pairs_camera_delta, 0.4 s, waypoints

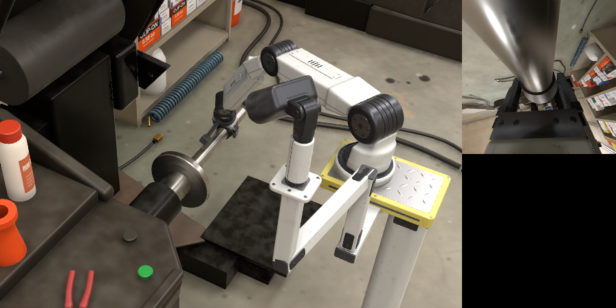R -17 -78 2117, 1 36 93, -86 -48 20, 58. Camera 2028, 5 -75 -65

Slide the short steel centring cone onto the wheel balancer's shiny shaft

position x=-4 y=+5 z=-4 rotation rx=-0.5 ry=+0.1 rz=-0.2 grip=+10
